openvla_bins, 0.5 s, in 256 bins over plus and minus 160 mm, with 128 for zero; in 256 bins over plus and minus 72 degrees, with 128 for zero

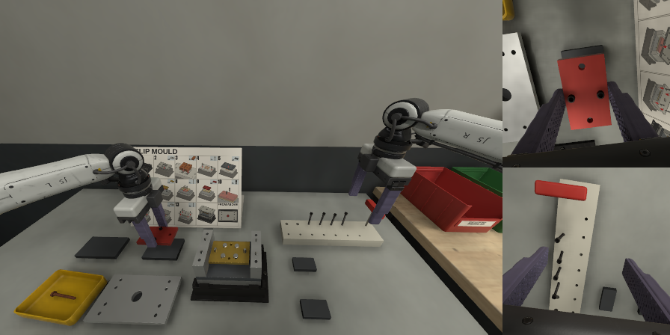R 327 108 489, 0 86 52, -3 52 -86, 102. L -288 202 514, 0 86 51, 2 -51 86, 58. Base. Camera 524, 0 -86 -51

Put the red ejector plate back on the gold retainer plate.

128 128 128 128 128 128 203 152 105 105 128 128 128 95 128 128 128
